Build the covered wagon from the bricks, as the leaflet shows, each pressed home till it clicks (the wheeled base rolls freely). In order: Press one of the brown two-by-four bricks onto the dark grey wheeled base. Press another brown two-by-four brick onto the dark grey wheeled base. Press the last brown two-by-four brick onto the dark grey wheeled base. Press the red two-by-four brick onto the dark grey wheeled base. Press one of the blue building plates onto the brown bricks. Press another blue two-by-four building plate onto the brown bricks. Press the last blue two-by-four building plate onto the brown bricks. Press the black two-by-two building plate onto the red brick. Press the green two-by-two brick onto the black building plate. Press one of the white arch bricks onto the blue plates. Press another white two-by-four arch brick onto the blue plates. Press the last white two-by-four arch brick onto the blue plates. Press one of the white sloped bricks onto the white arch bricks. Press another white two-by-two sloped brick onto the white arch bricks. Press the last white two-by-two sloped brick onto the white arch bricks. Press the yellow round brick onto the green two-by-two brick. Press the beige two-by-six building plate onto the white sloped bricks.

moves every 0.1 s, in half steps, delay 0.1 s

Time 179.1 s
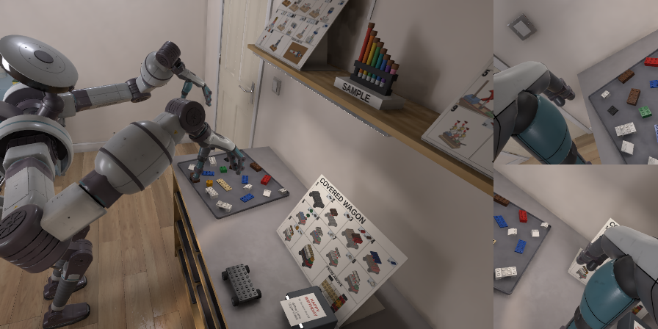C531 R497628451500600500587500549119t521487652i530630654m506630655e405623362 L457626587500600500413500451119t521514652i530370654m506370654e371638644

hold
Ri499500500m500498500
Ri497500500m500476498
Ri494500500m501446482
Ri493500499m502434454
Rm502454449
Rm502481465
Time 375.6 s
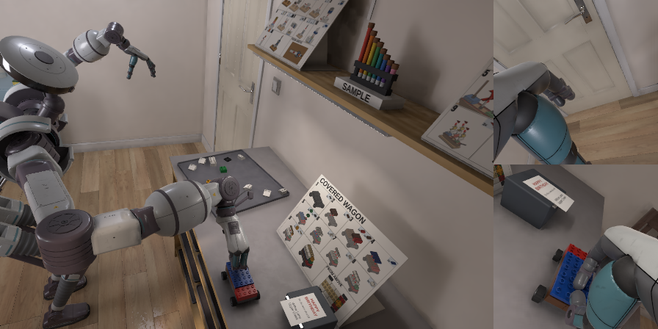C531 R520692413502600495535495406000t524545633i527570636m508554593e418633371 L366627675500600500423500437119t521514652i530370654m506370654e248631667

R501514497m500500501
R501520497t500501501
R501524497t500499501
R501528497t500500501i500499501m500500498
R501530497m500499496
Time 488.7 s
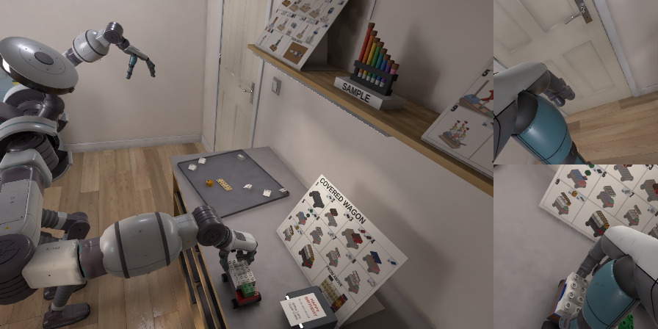C531 R521689411500600501593499537037t521519653i522597654m508556579e393641355 L366627675500600500423500437119t521514652i530370654m506370654e248631667

R501528497
hold
hold
hold
hold
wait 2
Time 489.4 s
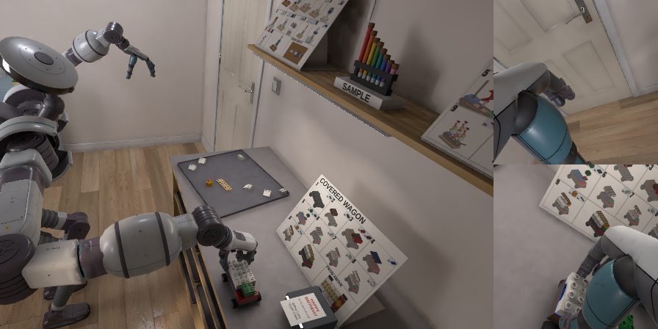C531 R521689411500600501593499537037t521519653i521597654m508556579e393641355 L366627675500600500423500437119t521514652i530370654m506370654e248631667

R504510499
R503514497
R501514497
R499508498
R499504498
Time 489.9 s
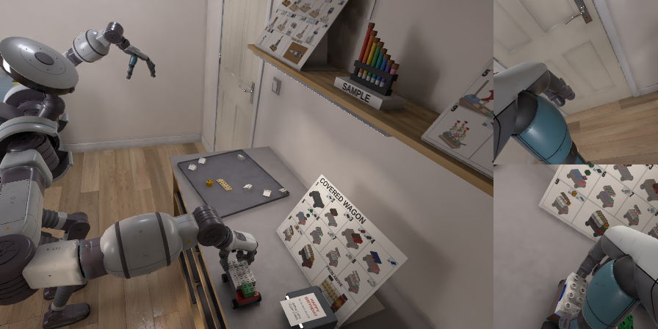C531 R521689411500600501593500537037t521519653i522596654m508556579e393641355 L366626675500600500423500437119t521514652i530370654m506370654e248631667

R501502497
hold
hold
hold
Rt501521497i502481497
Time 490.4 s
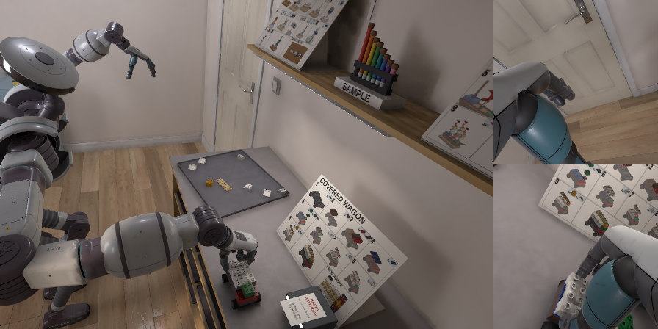C531 R521689410500600501593500537037t521519653i522596654m508556579e393641355 L366626675500600500423500437119t521514652i530370654m506370654e248631667

Rt501513500i501489501m500499501
Rt501499503i500507503m500499506
Rt501483502i500525500m500498509
Rt500472499i500531497m500499510
Rt501476498m500501508
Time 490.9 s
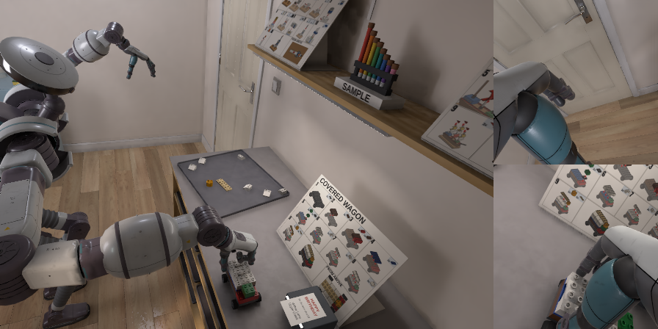C531 R521689410500600501593500537055t521509656i521614657m508554586e393641355 L366626675500600500423500437119t521514652i530370654m506370654e248631667

Rt500483496m500501505
hold
hold
R500494500
R500486500
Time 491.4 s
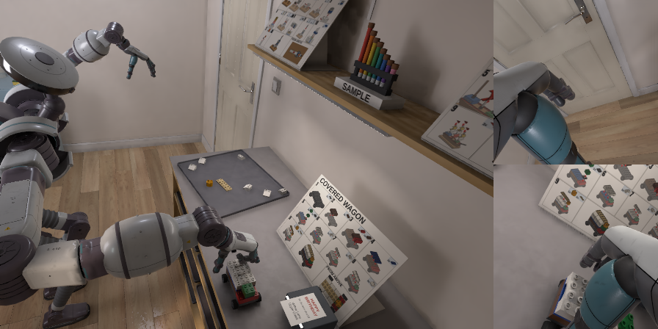C531 R521689410500600501593500537085t521486652i521627654m508555593e393641355 L366626675500600500423500437119t521514652i530370654m506370654e248631667

R500476500
R499466503
R499456513500498500500
R498452529500496500500t500506502i500498501
R501466555500492500500t500508502
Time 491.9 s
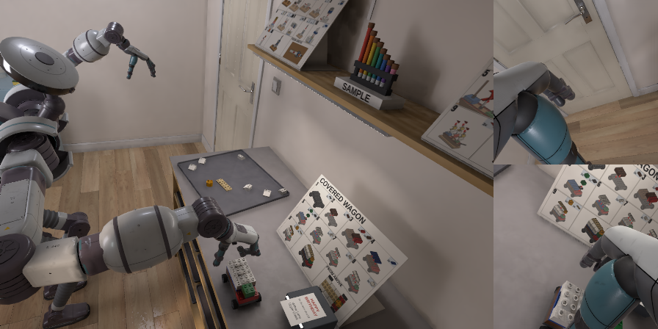C531 R521680412500600501593499538085t521486652i521627654m508555593e394640355 L366626675500600500423500437119t521514652i530370654m506370654e248631667

R503486578500490500500t500512503i500493502m500500498
R502500593500488500500t500504500i500498500m500499500
R499506603499486498500t500504499i500496500m500500501
R498506605499486498500t500505499i500495500m500500501
R497504608502484499500t500508500i500492500
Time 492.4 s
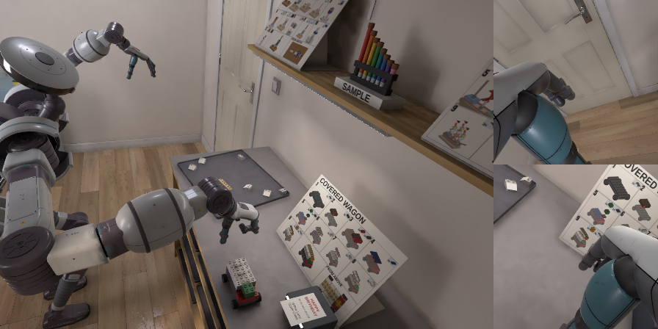C531 R521678435501600501588499547070t521498653i521620655m508554593e402638359 L366626675500600500423500437119t521514652i530370654m506370654e248631667

R499506607502482499500t500509500i500491500
R503506606502482499500t500510500i500490500
R505510605502482499500t500510497i500490497e552486538 Le499500498
R506510604501480497500t501510491i501489492
R506508604501480497500t502510485i502490487
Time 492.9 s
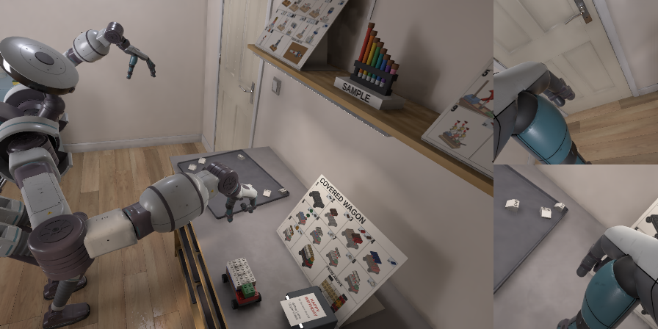C531 R522680464501600502579498561046t522513652i522603653m508554593e416636369 L366626675500600500423500437119t521514652i530370654m506370654e248631667

R506512602502480499500t502509483i502491484
R512510602502480499500t501507489i502492489e556490554
R516508603501482497500t501508495i502492495e556486560
R519506604501482497500t500509499i501491499e556490565
R517508605502482499500t500508499i501494499e555494569
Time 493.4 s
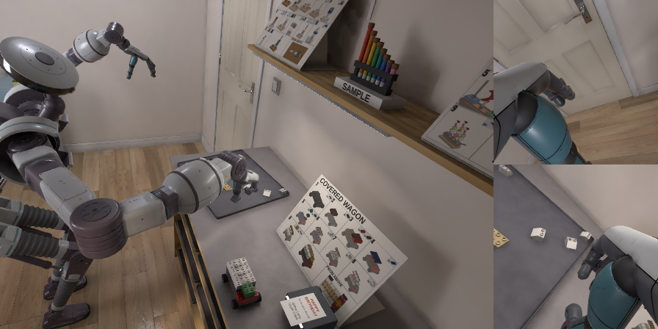C531 R525682491502600502567497574024t524527634i525588636m508554593e431633383 L366626675500600500423500437119t521514652i530370654m506370654e248631667

R516514603502482499500i501494500e551498569
R516516601501482497500t500501500i500496500e550500573
R516514601501484497500i500497500e547500574
R516510601501486497500t500501500e543500576
R515514593502488499500t500504500i500499500e538504573
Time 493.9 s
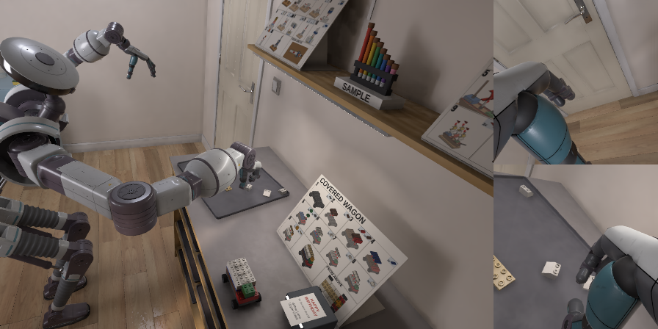C531 R530686519502600503554496584014t524533634i526580635m508554593e445632403 L366626675500600500423500437119t521514652i530370654m506370654e248632667

R513522581502490499500t500501499i500497499m500500499e530508564
R511534558501492497500i500499500m500499500
R507548536t500500499i500499500m500500501
R504546518502498499500t500503499i500498499m500500499
R502536506t500502501i500501500m500501500
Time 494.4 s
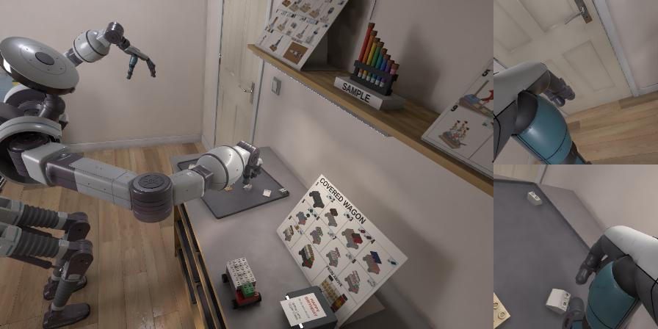C531 R532694536502600504547496588011t524535632i526579635m508554593e453635419 L366627675500600500423500437119t521514652i530370654m506370654e248631667

R500522500t500501501
R500512500m500500501
hold
hold
hold
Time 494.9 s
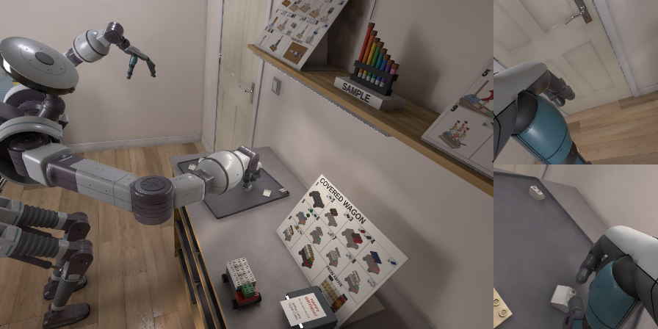C531 R533699536502600505547495588010t524537633i526579635m509554593e453638419 L366626675500600500423500437119t521514652i530370654m506370654e248631667

R500502500
R500506500
R499510498
R499510498
R499510498
hold
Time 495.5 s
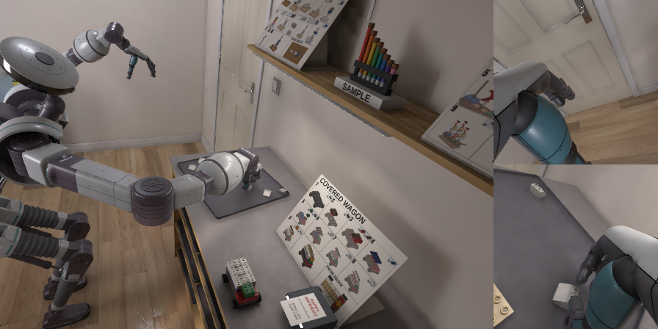C531 R532701536502600505547495588010t524537633i526579635m509554593e453638419 L366626675500600500423500437119t521514652i530370654m506370654e248631667

R500504500
hold
R500504500
hold
R500504500
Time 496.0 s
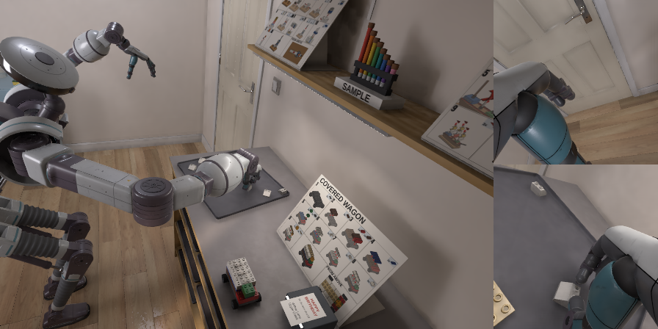C531 R532702536502600505547495588010t524537633i526579635m509554593e453639419 L366626675500600500423500437119t521514652i530370654m506370654e248631667

R500504500
R500504500
R500504500
R500504500e500494500
R500504500
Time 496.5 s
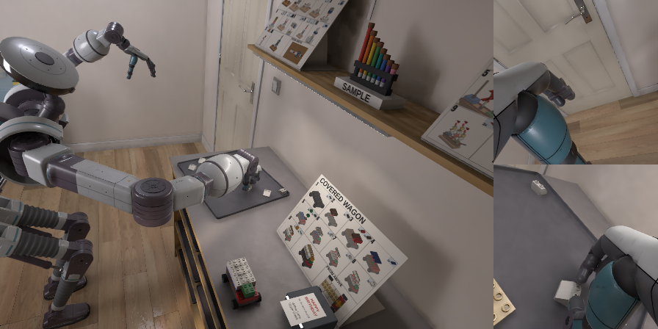C531 R532703536502600505547495588010t524537633i526579635m509554593e453639419 L366626675500600500423500437119t521514652i530370654m506370654e248631667

R500502500
R500504500
R500506500
R500500500
hold
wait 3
